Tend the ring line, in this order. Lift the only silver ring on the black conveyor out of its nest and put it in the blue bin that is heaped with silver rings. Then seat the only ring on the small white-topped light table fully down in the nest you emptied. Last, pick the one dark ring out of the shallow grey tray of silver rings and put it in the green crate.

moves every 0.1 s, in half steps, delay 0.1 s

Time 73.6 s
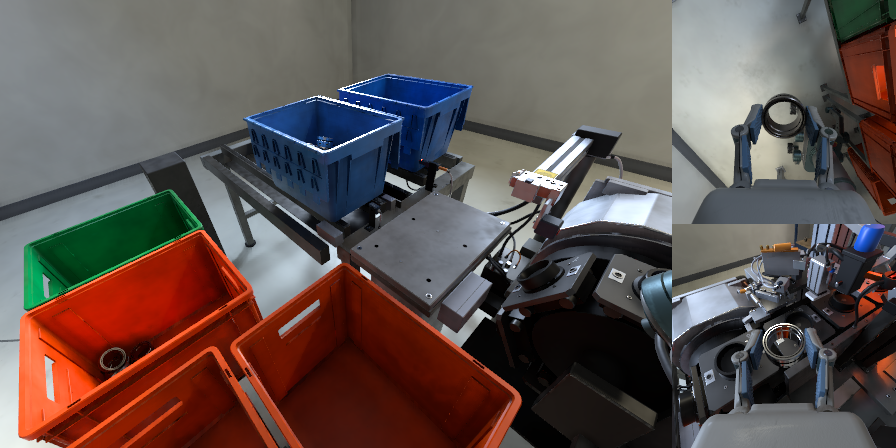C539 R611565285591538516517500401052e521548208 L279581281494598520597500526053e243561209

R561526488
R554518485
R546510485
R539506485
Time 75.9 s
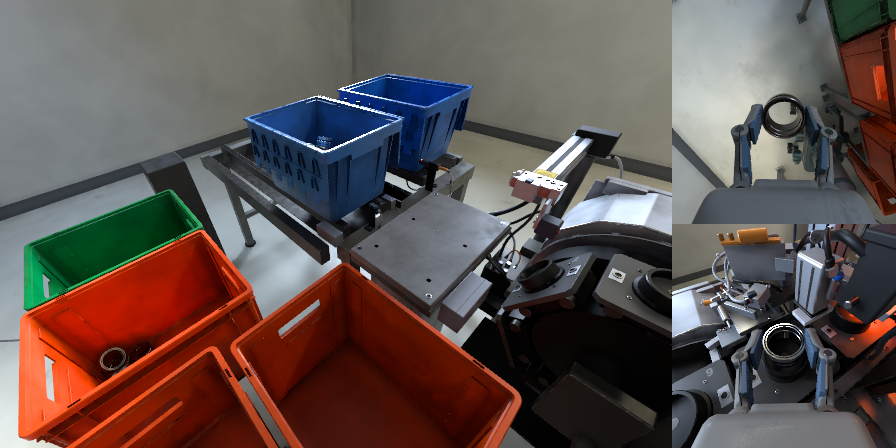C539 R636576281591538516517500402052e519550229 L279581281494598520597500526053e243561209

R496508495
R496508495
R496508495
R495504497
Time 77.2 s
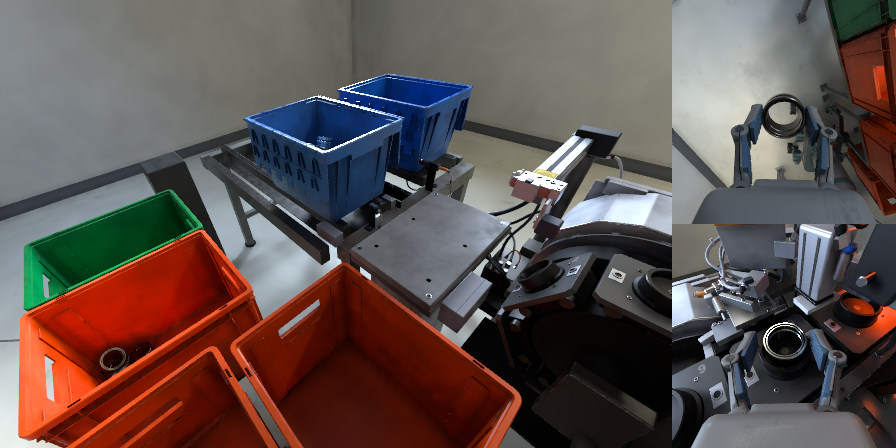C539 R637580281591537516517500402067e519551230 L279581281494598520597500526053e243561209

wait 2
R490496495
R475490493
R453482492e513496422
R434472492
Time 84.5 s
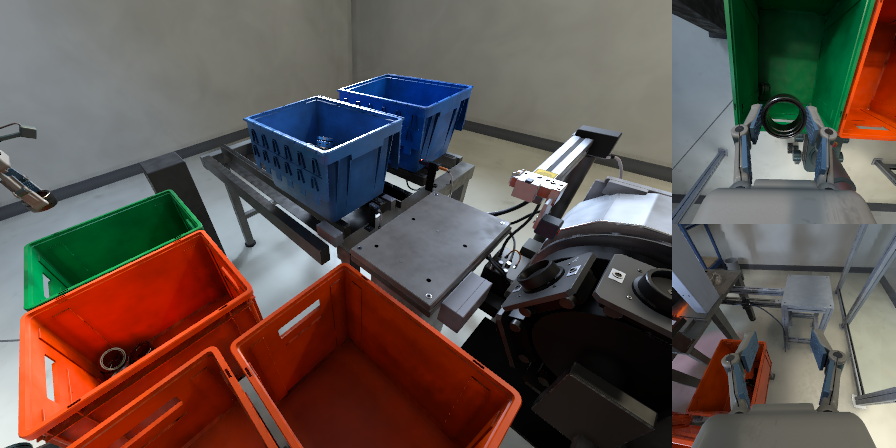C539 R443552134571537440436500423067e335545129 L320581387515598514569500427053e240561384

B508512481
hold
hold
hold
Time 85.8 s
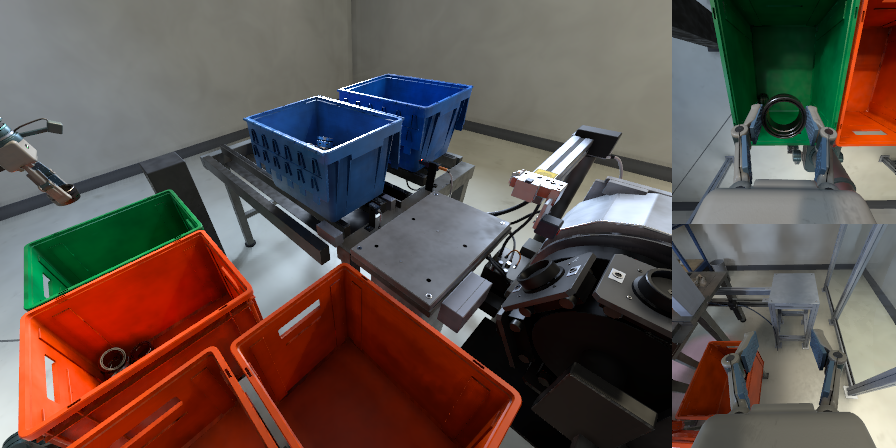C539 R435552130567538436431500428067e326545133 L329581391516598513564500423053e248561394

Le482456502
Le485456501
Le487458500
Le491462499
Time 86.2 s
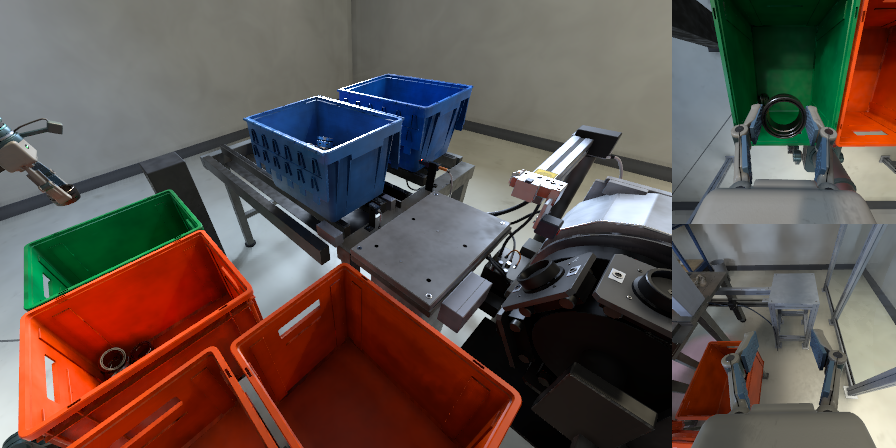C539 R435552130567538436431500428067e326545133 L329581391516598514564500423053e244552394

Le489460497
Le492458496
Le494458496
Le499468496
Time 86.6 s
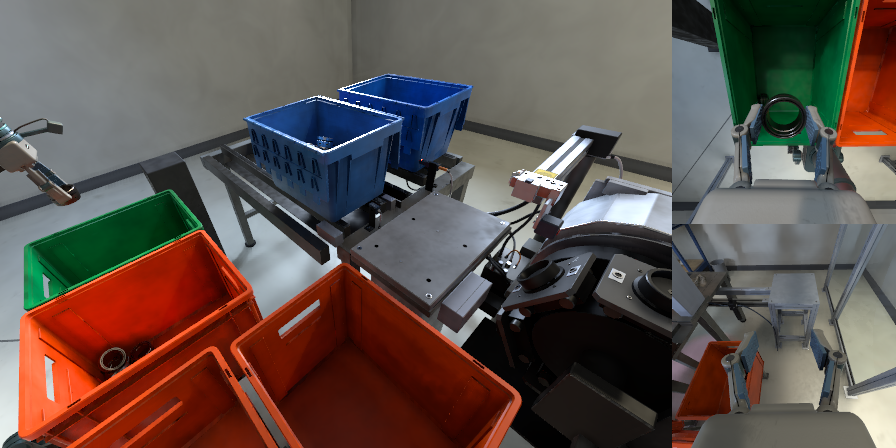C539 R435552130567538436431500428067e326545133 L329581391516598513564500423053e242543394

hold
hold
hold
L499516504
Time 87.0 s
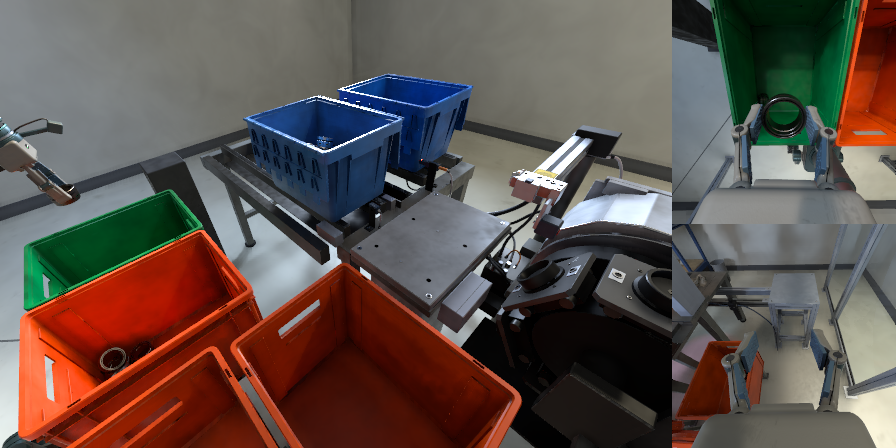C539 R435552130567538436431500428067e326545133 L329581391516598513564500423053e241539393

L503538510
L507556515500498500500
L512566517
L516578518499498498500e514524504
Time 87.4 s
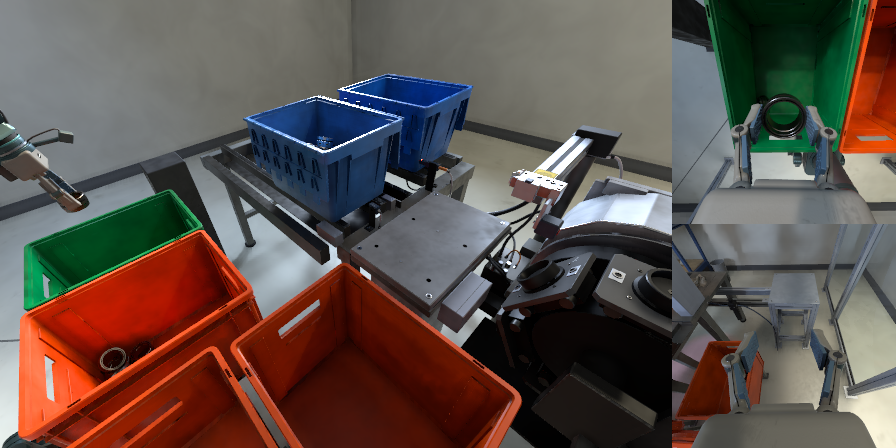C539 R435552130567538436431500428067e326545133 L330589393516598513564500423053e242542393

L516588516499498498500e516524503
L514592517501496497500e522528503
L511594515
L511594513
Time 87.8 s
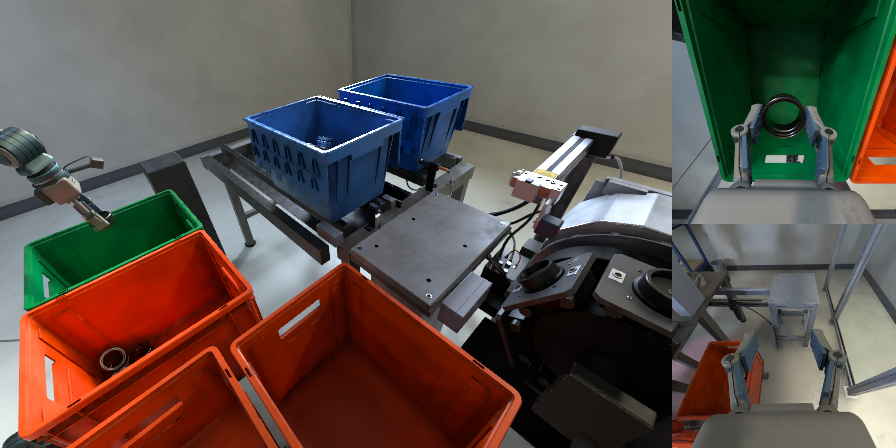C539 R435552130567538436431500428067e326545133 L333606396516598513566500424053e245548394

L511594513500500500500
L510594511
L509596510e531536498
L509596510e532536496
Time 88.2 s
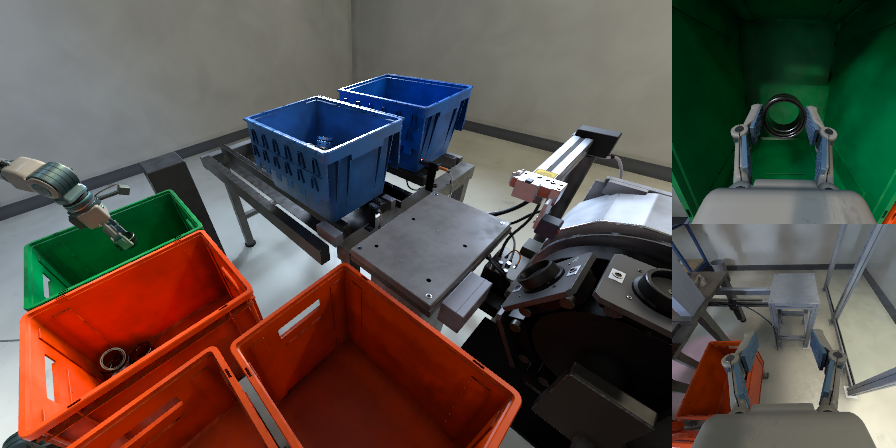C539 R435552130567538436431500428067e326545133 L336628399515598513566500425053e251556395

L510594511e536540495
L508594510e534544493
L505592509e530546490
L506582506e530544488
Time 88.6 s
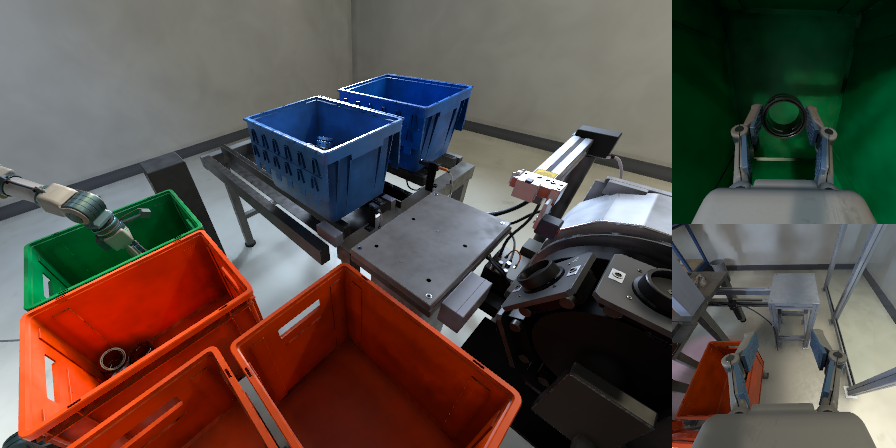C539 R435552130567538436431500428067e326545133 L339653402515598513566500425053e258565394

L506572506e532540488
L506566506e529540486
L506556506e527534487
L505546503e523528488
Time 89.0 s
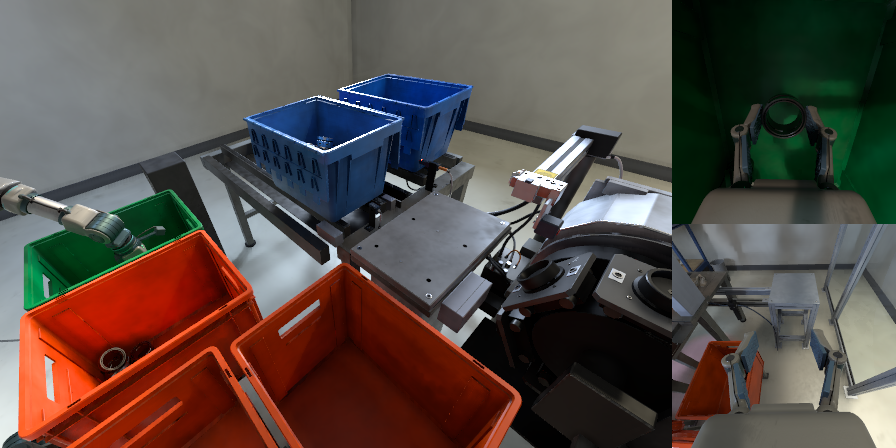C539 R435552130567538436431500428067e326545133 L340670404515598513566500425053e264574391

L503534503e520522489
L503526503
L503516501
L500508500
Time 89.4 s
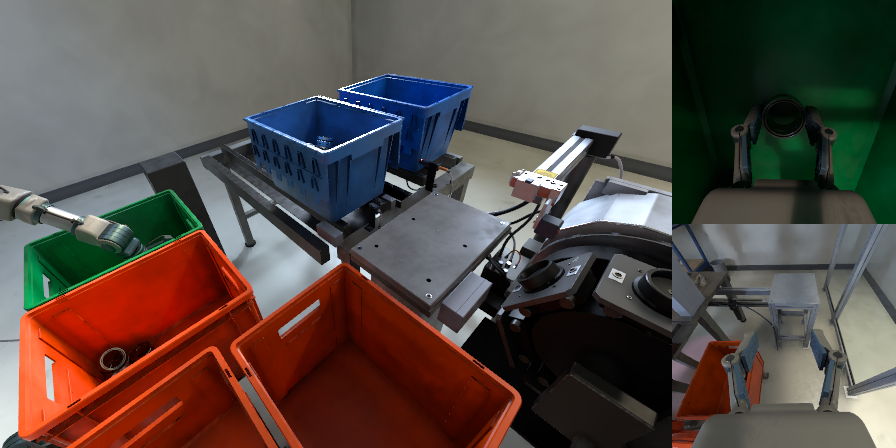C539 R435552130567538436431500428067e326545133 L342679405515598513566500425053e269579389

hold
hold
hold
L498500501500500500526
hold
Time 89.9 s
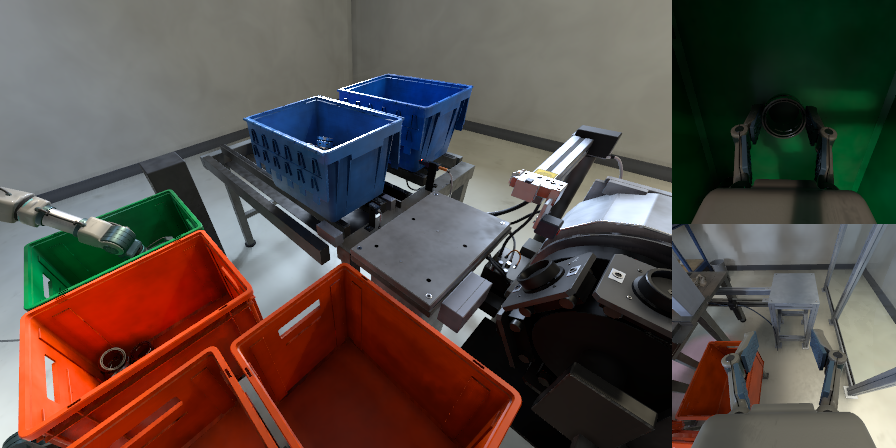C539 R435552130567538436431500428067e326545133 L342680405516598513566500425053e269580388

hold
hold
hold
hold
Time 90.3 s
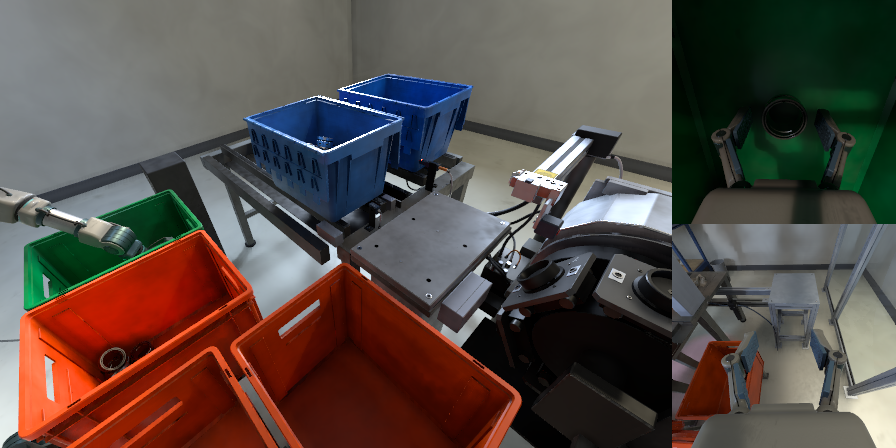C539 R435552130567538436431500428067e326545133 L342681405515598513566500425080e269580388

hold
hold
L499488498
L499472496
L495454497
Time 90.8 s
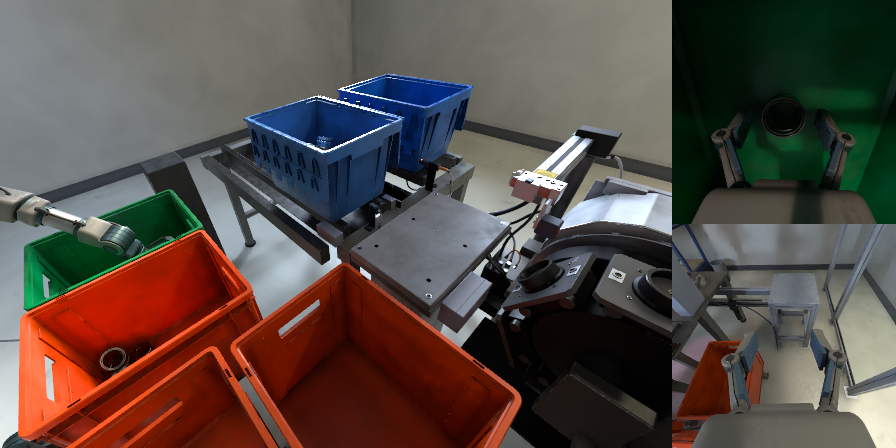C539 R435552130567538436431500428067e326545133 L342679405516598513566500425080e269579388

L491440497
L492426494
L492412494e473452515
L492402494e473448515
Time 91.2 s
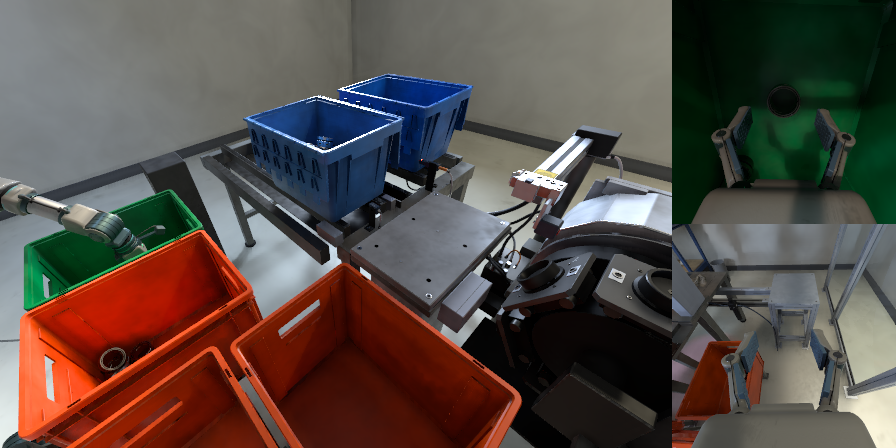C539 R435552130567538436431500428067e326545133 L341665404516598514566500425080e263573391

L489400493e470452512
L488402489e471458509
L487402487e473460507
L484404484e474460504
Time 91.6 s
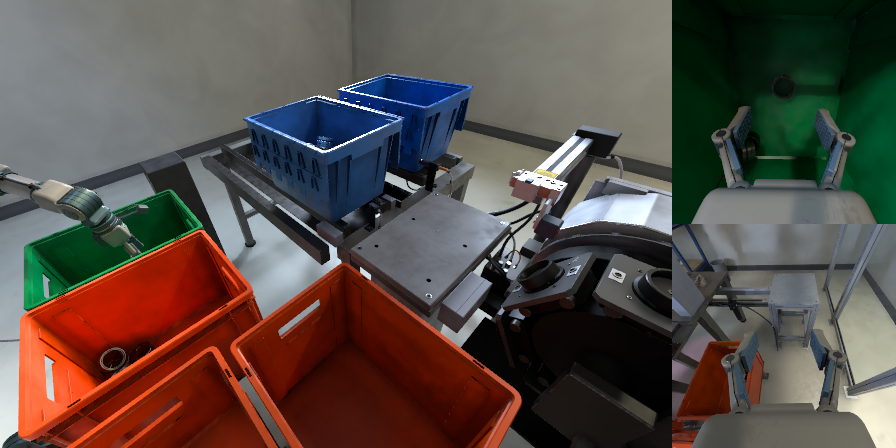C539 R435552130567538436431500428067e326545133 L339644402516598514566500425080e256562394

L482404483
L479404481
L475408483
L477414482
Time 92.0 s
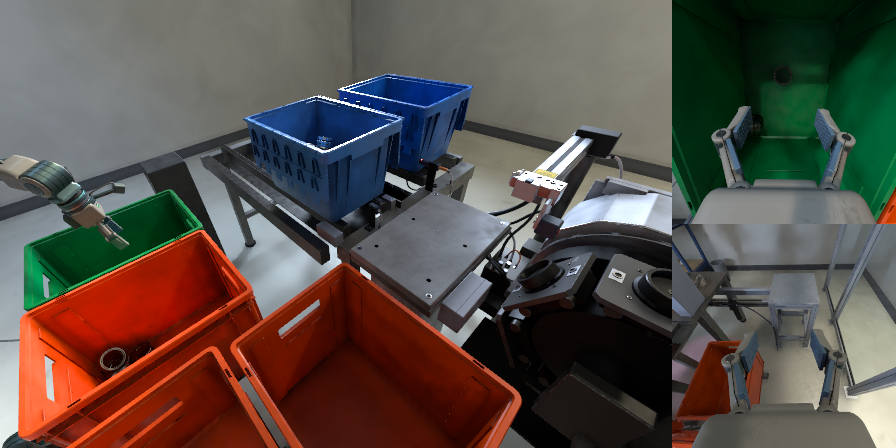C539 R435552130567538436431500428067e326545133 L335626398516598514566500425080e248554395

L480422483
L483430487
L486440488e487474498
L489450491
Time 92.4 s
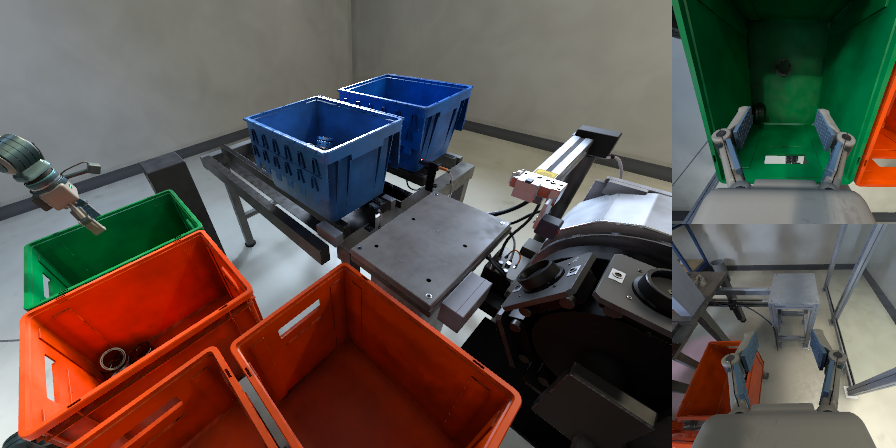C539 R435552130567538436431500428067e326545133 L331609395516598514566500425080e243549394

L489456493
L492470494
L495486497
hold
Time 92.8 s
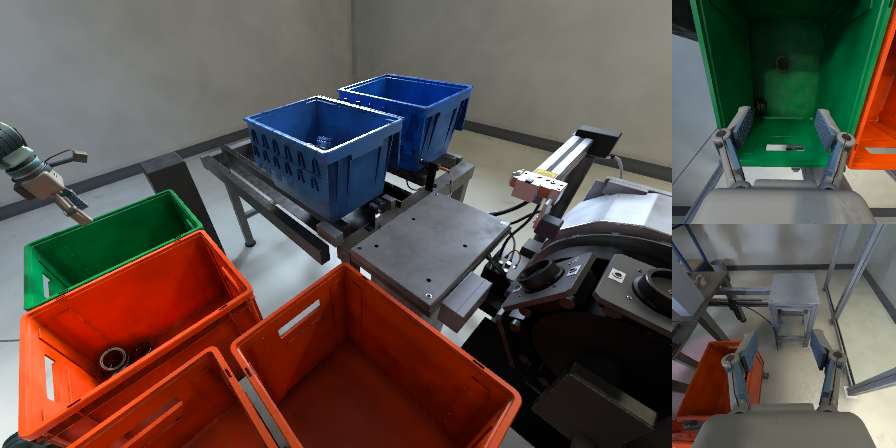C539 R435552130567538436431500428067e326544133 L329600393516598514566500425080e241545394

hold
hold
hold
hold
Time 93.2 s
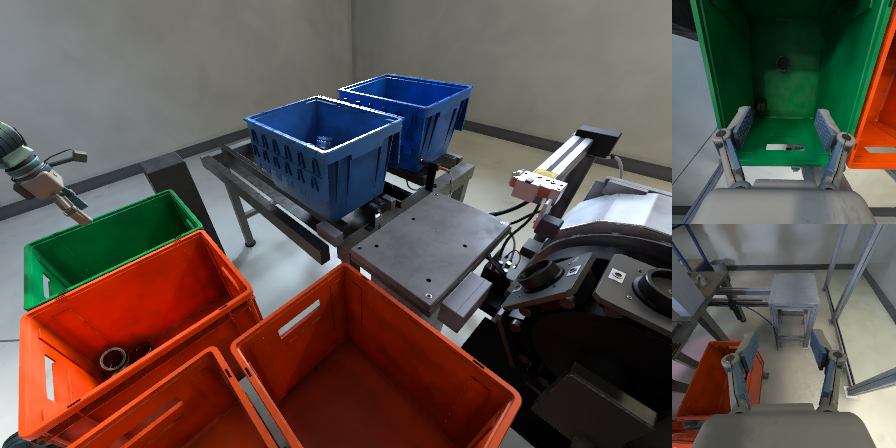C539 R435552130567538436431500428067e326544133 L329600393515598513566500425080e241545394

hold
hold
hold
hold
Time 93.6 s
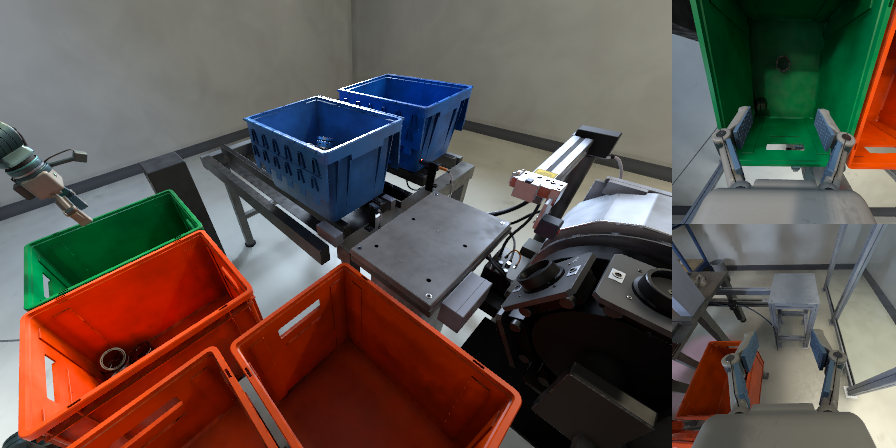C539 R435552130567538436431500428067e326544133 L329600393515598513566500425080e241545394

done
